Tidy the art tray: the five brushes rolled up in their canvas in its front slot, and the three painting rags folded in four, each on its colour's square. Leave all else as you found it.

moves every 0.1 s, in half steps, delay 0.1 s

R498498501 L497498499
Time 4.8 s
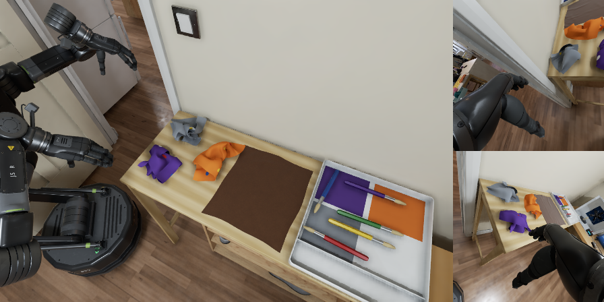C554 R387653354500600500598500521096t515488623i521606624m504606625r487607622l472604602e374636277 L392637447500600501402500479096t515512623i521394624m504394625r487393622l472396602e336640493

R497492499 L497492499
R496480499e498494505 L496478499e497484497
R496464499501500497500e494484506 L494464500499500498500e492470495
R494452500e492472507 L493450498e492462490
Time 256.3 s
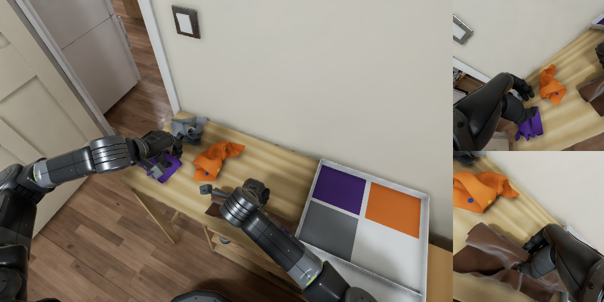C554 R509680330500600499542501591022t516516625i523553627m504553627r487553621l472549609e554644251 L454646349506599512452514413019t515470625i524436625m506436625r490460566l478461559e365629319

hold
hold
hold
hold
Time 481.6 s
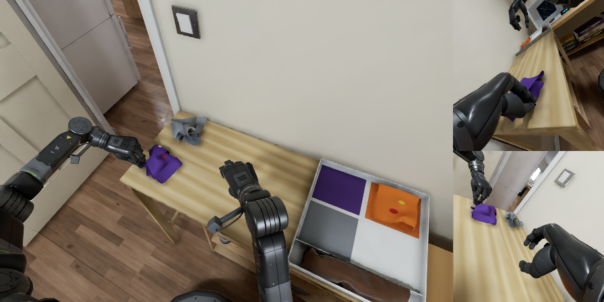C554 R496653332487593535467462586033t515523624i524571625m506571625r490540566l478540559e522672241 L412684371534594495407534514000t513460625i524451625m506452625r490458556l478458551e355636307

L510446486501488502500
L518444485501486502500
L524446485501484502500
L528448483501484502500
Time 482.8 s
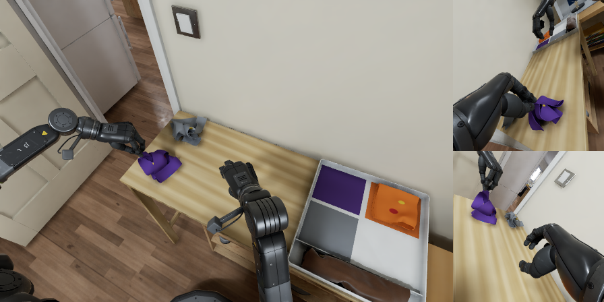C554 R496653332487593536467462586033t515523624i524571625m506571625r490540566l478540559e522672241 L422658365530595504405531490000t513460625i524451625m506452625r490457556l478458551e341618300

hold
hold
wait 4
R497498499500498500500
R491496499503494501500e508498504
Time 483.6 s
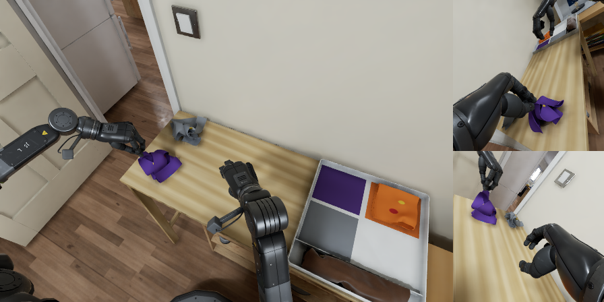C554 R496653332487593535467462586033t515523624i524571625m506571625r490540566l478540559e522672241 L422658365531595504406531490000t513460625i524451625m506452625r490457556l478458551e341619300

R482494498504488501500e516496503
R475492496505484502500e522492503
R466492493505478502500e527488503
R460494489504474505500e535486502
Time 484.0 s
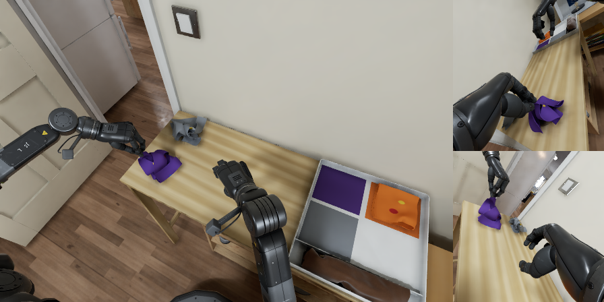C554 R491652332482591537459459581033t515523624i524571625m506571625r490540566l478540559e526671242 L422658365531595504406531490000t513460625i524451625m506452625r490457556l478458551e341619300

R457494486505472507500e541482502
R455496480503468508500e547480502
R454498474500466511500e551474501
R459502468497468514500e555472499
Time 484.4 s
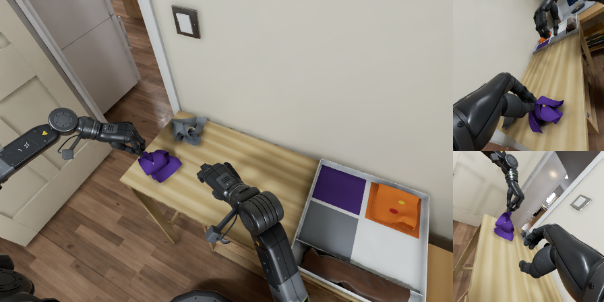C554 R481651328471590533443456570033t515523624i524571625m506571625r490540566l478540559e534667242 L422658365531595504406531490000t513460625i524451625m506452625r490457556l478458551e341619300

R464504464493470517500e560468495
R471506461488472521500e561464493
R484504461485476524500e562458490
R495504463482482526500e561456486
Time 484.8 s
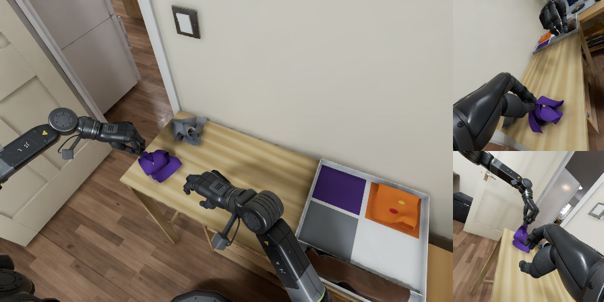C554 R473652321453586519436452559033t515523624i524571625m506571625r490540566l478540559e547660241 L422658365531595504406531490000t513460625i524451625m506452625r490457556l478458551e341619300

R508502469477490530500e560452485
R522500477473498531500e559450481
R536498487471506532500e558450477
R545498496471512532500e553450475
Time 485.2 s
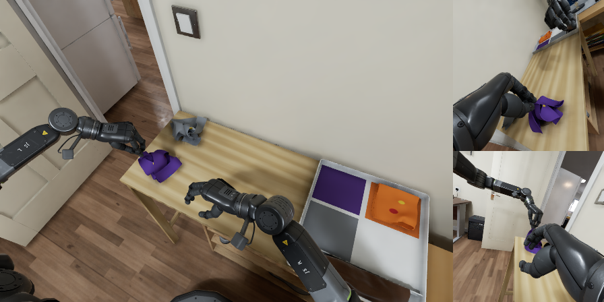C554 R474652314435576502443450565033t515523624i524571625m506571625r490540566l478540559e560650237 L422658365531595504406531490000t513460625i524451625m506452625r490457556l478458551e341619300

R558498507470520530500e549448472
R571498515472528527500e546448469
R580498520472532527500e541452466
R587502524473536525500e535456466
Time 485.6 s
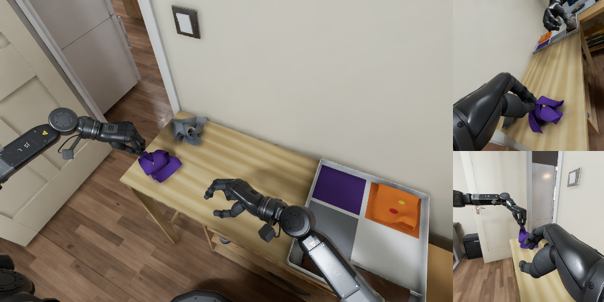C554 R487652317420561500466456583033t515523624i524571625m506571625r490540566l478540559e572639231 L422658365531595504406531490000t513460625i524451625m506452625r490457556l478458551e341619300

R592504526474538522500e530458466
R596506525478540521500e528460465
R599508522479540518500e524462466 L501498497
R595510517482538515500e520468467
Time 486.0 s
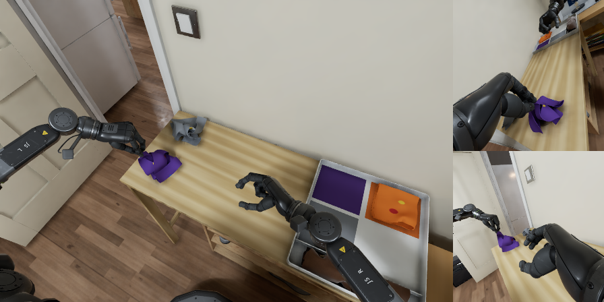C554 R507653323413548514499470595033t515523624i524571625m506571625r490540566l478540559e578630224 L422658365531595504406531490000t513460625i524451625m506452625r490457556l478458551e341619300

R585510512485534512500e516472473
R577510506486528509500e512478474
R565506504488524509500e508482482
R549506501492518507500e507486485
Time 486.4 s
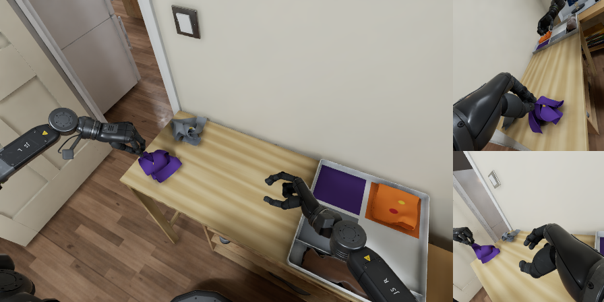C554 R525655327415543529524482595033t515523624i524571625m506571625r490540566l478540559e582624217 L422658365531595504406531490000t513460625i524451625m506452625r490457556l478458551e341619300

R534504500495512504500
R517502500496506501500
hold
hold
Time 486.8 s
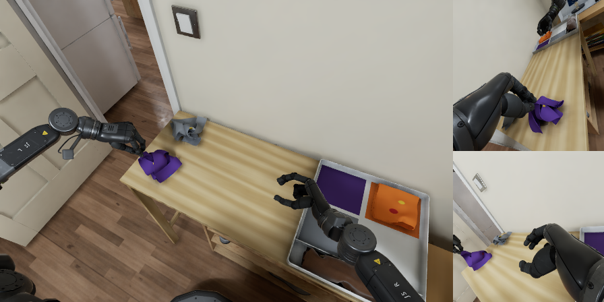C554 R531656327416542534532487594033t515523624i524571625m506571625r490540566l478540559e583622215 L422658365531595504406531490000t513460625i524451625m506452625r490457556l478458551e341619300

hold
hold
hold
R499496496
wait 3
L505494496500492500500
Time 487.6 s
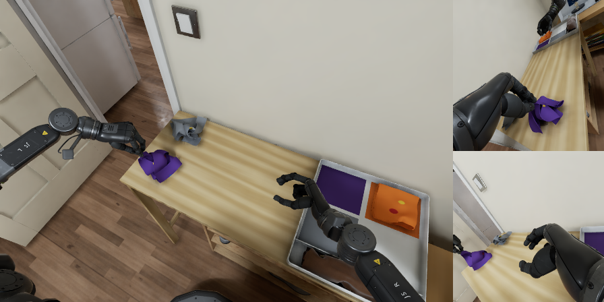C554 R531656327416542534532487594033t515523624i524571625m506571625r490540566l478540559e583621215 L422658365531595504406531490000t513460625i524451625m506452625r490457556l478458551e341619300

L511492494502484499500
L514488491501476497500
L516486490501470497500
L517484489501466497500
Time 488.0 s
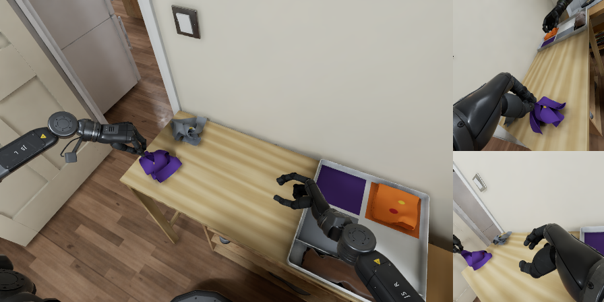C554 R531656327416542534532487594033t515523624i524571625m506571625r490540566l478540559e583621215 L424657364531595508407532480000t513460625i524451625m506452625r490457556l478458551e339614298

L517486489503466497500
L516486490503466497500
L512486491501466496500
Re500498500 L492486495501472496500e496426489
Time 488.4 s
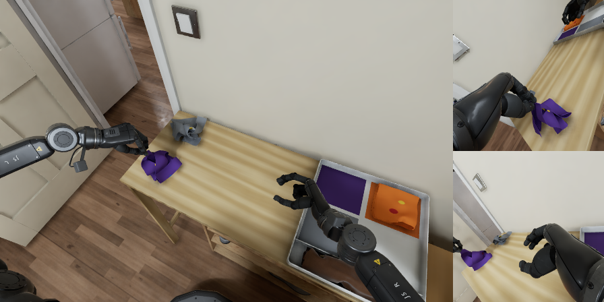C554 R531656327416542534532486594033t515523624i524571625m506571625r490540566l478540559e583621215 L427654363529594517416534458000t513460625i524451625m506452625r490457556l478458551e336604295

L482486498501480497500e512384498
L505490496e542368523
L531498493
L531502493500496500500
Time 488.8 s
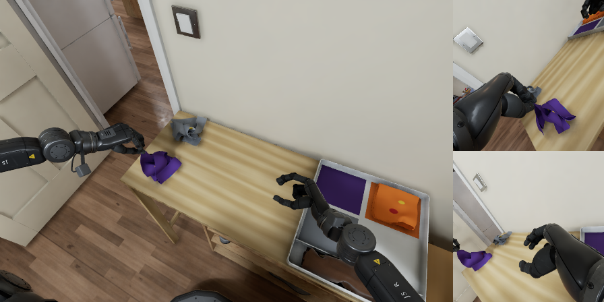C554 R531656327416542534532486594033t515523624i524571625m506571625r490540566l478540559e583621215 L426652362529593522424536446000t513460625i524451625m506452625r490457556l478458551e339583295

L515498495499492498500
L505496496501490497500
L509490495501486497500
L519480493501476497500
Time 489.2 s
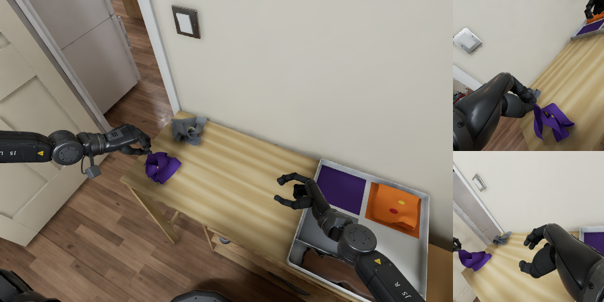C554 R531656327416542534532487594033t515523624i524571625m506571625r490540566l478540559e583621215 L431652362528593523427537442000t513460625i524451625m506452625r490457556l478458551e352566301

L533464490500470500500e606408504
L545446488499474503500e586424486
L550436486499480503500e569434473
L548436487499482503500i498507497e550448469
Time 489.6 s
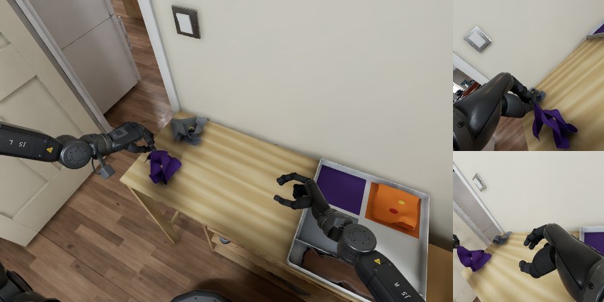C554 R531656327416542534532487594033t515523624i524571625m506571625r490540566l478540559e583621215 L437645360524593528439537430000t512460625i524451625m506452625r490457556l478458551e372548302

L547438489499486503500e524468472
L552438492496490501500e506484481
L559438493496494501500e500492489
L566440493496498501500e503498497
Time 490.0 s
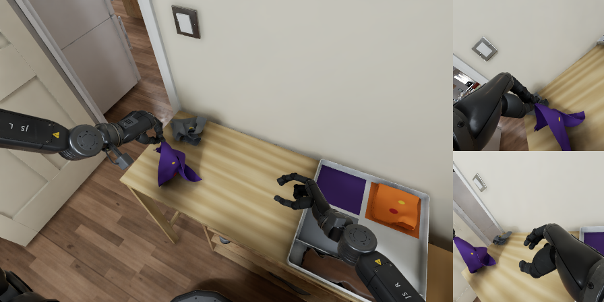C554 R531656327416542534532486594033t515523624i524571625m506571625r490540566l478540559e583621215 L448631358519594529446535423000t512460625i524452625m506452625r490457556l478458551e379540297

L569442492494502502500e506502504
L570444494494506502500e511504513
L569446496497506503500e514508521
L568446495497506503500e515512524
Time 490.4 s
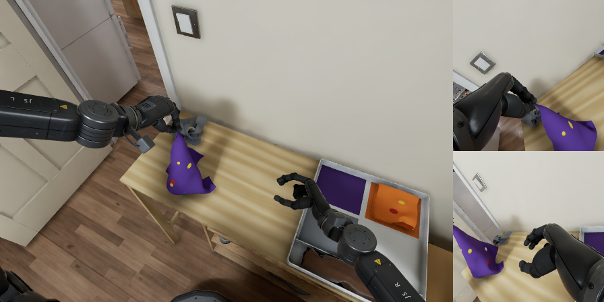C554 R531656327416542534532486594033t515523624i524571625m506571625r490540566l478540559e583621215 L463619357518595525445531423000t512460625i524453625m506452625r490457556l478458551e380539297

L566448493494504502500e517516528
L559450493496504501500e517518530
L552456496496504501500e517518528
L539464497498504501500e515516524
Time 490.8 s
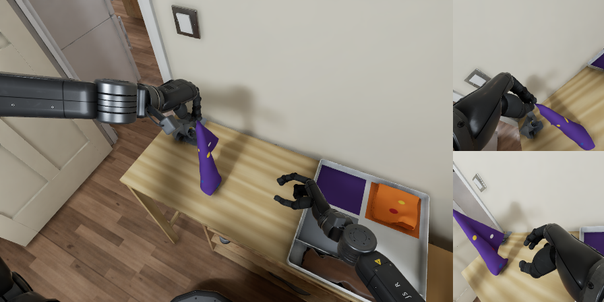C554 R531656327416542534532487594033t515523624i524571625m506571625r490540566l478540559e583621215 L478608356516596522441528424000t512460625i524453625m506452625r490457556l478458551e384542303

L526474497e511512517
Le505506509
L501496497
hold
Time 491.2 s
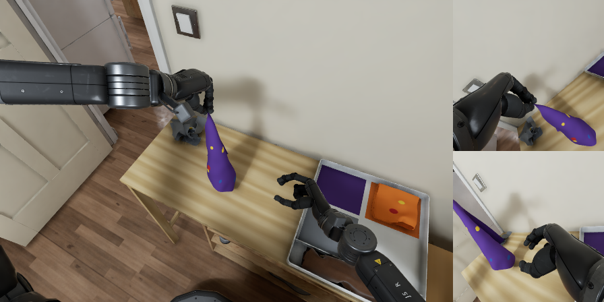C554 R531656327416542534532487594033t515523624i524571625m506571625r490540566l478540559e583621215 L484603356516596521440526425000t512460625i524453625m506452625r490457556l478458551e387544307

hold
L497498499
hold
L496498499
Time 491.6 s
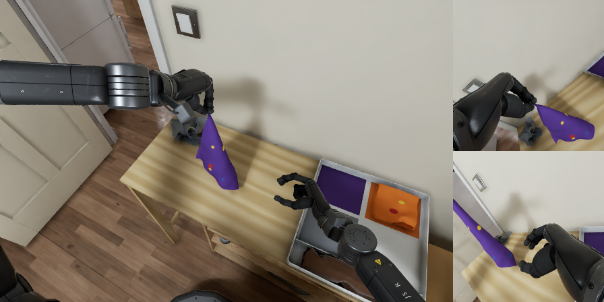C554 R531656327416542534532487594033t515523624i524571625m506571625r490540566l478540559e583621215 L484603356516596521440527425000t512460625i524453625m506452625r490457556l478458551e387544307

hold
hold
hold
hold
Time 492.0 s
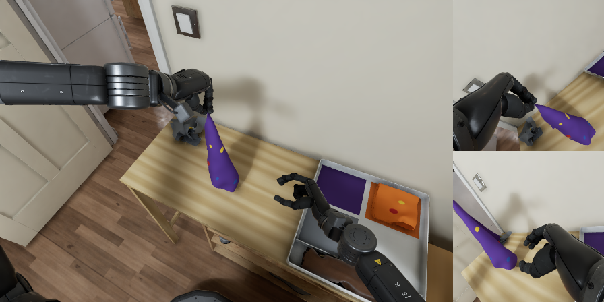C554 R531656327416542534532487594033t515523624i524571625m506571625r490540566l478540559e583621215 L484603356516596521440527425000t512460625i524453625m506452625r490457556l478458551e387544307

hold
hold
hold
L497498499498500501500
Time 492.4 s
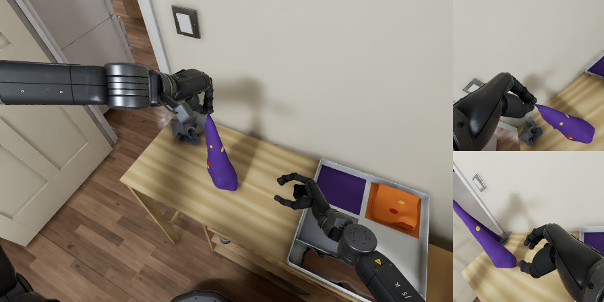C554 R531656327416542534532487594033t515523624i524571625m506571625r490540566l478540559e583621215 L484603356516596521440527425000t512460625i524453625m506452625r490457556l478458551e387544307

hold
L497498497500500500500
hold
hold
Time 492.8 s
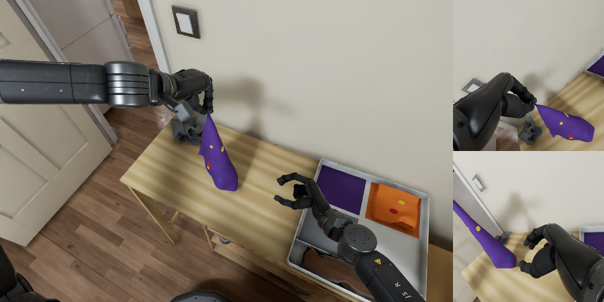C554 R531656327416542534532487594033t515523624i524571625m506571625r490540566l478540559e583621215 L484603356516597520440526424000t512460625i524453625m506452625r490457556l478458551e387545307

hold
hold
hold
hold
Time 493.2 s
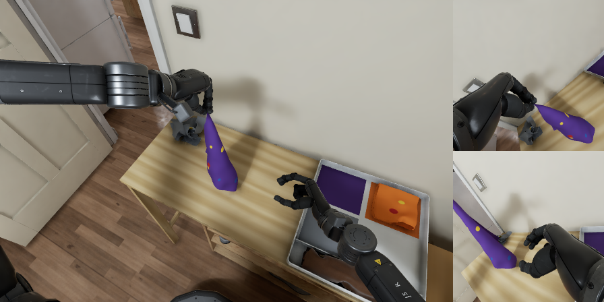C554 R531656327416542534532487594033t515523624i524571625m506571625r490540566l478540559e583621215 L484603356516597520440526424000t512460625i524453625m506452625r490457556l478458551e387545307

hold
hold
hold
hold
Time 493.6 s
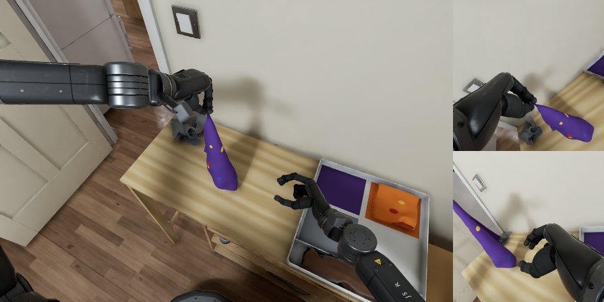C554 R531656327416542534532487594033t515523624i524571625m506571625r490540566l478540559e583621215 L484603356516597520440526424000t512460625i524453625m506452625r490457556l478458551e387545307

hold
hold
hold
hold
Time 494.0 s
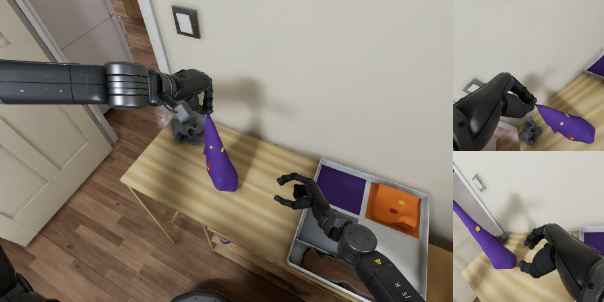C554 R531656327416542534532487594033t515523624i524571625m506571625r490540566l478540559e583621215 L484603356516597520440526424000t512460625i524453625m506452625r490457556l478458551e387545307

hold
hold
hold
hold
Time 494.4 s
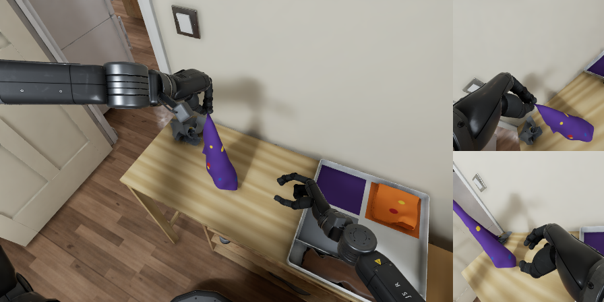C554 R531656327416542534532487594033t515523624i524571625m506571625r490540566l478540559e583621215 L484603356516597520440526424000t512460625i524453625m506452625r490457556l478458551e387545307

hold
hold
hold
hold
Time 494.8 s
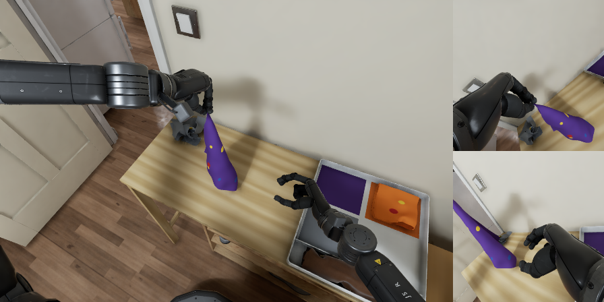C554 R531656327416542534532487594033t515523624i524571625m506571625r490540566l478540559e583621215 L484603356516597520440526424000t512460625i524453625m506452625r490457556l478458551e387545307

hold
hold
hold
hold
